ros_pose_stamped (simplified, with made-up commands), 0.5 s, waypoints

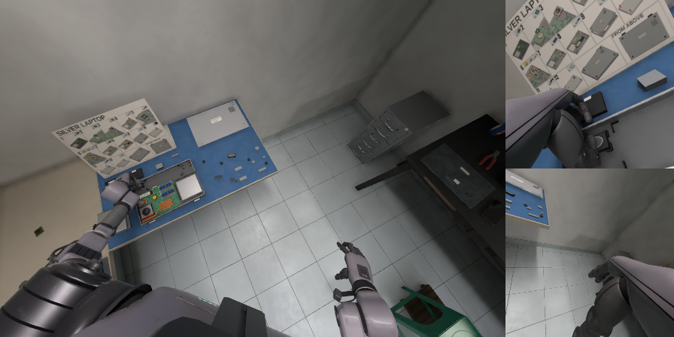R 230 -329 976, 0 0 -100, 100 0 0, 96, tips 15 -12 123, 26 105 124, 5 106 125, -16 106 122, -40 102 103. L 252 702 819, 0 0 -100, -53 -85 0, 11, tips 16 -28 107, 22 -65 110, 5 -43 74, -11 -40 66, -27 -37 60. Base. Head 19 69. Camera 213 19 1709, 34 12 -93, 32 -95 0
right_pose: {position: {x: 0.2303, y: -0.3289, z: 0.9757}, orientation: {x: 0.706, y: 0.708, z: 0.000, w: 0.000}}
right_gripper: {position: 0.0960}
right_thumb: {thumb_x: 0.0150, thumb_y: -0.0121, thumb_z: 0.1231}
right_index: {index_x: 0.0259, index_y: 0.1054, index_z: 0.1244}
right_middle: {middle_x: 0.0050, middle_y: 0.1063, middle_z: 0.1253}
right_ring: {ring_x: -0.0161, ring_y: 0.1062, ring_z: 0.1217}
right_little: {little_x: -0.0397, little_y: 0.1020, little_z: 0.1032}
left_pose: {position: {x: 0.2516, y: 0.7016, z: 0.8191}, orientation: {x: -0.961, y: 0.276, z: -0.002, w: 0.000}}
left_gripper: {position: 0.0113}
left_thumb: {thumb_x: 0.0157, thumb_y: -0.0277, thumb_z: 0.1067}
left_index: {index_x: 0.0225, index_y: -0.0647, index_z: 0.1096}
left_middle: {middle_x: 0.0050, middle_y: -0.0434, middle_z: 0.0740}
left_ring: {ring_x: -0.0113, ring_y: -0.0399, ring_z: 0.0658}
left_little: {little_x: -0.0270, little_y: -0.0372, little_z: 0.0596}
base: {forward: 0.0000, left: 0.0000, turn_left: 0.000}
head: {pan: 0.328, tilt: 1.200}

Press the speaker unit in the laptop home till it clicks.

right_pose: {position: {x: 0.2304, y: -0.3300, z: 0.9763}, orientation: {x: 0.706, y: 0.708, z: 0.000, w: 0.000}}
left_pose: {position: {x: 0.2496, y: 0.6992, z: 0.8131}, orientation: {x: -0.961, y: 0.277, z: 0.013, w: -0.021}}
left_gripper: {position: 0.0152}
left_thumb: {thumb_x: 0.0142, thumb_y: -0.0240, thumb_z: 0.1124}
left_index: {index_x: 0.0225, index_y: -0.0677, index_z: 0.1096}
left_middle: {middle_x: 0.0050, middle_y: -0.0435, middle_z: 0.0737}
left_ring: {ring_x: -0.0115, ring_y: -0.0406, ring_z: 0.0656}
left_little: {little_x: -0.0272, little_y: -0.0372, little_z: 0.0597}
base: {forward: 0.0000, left: -0.0001, turn_left: 0.000}
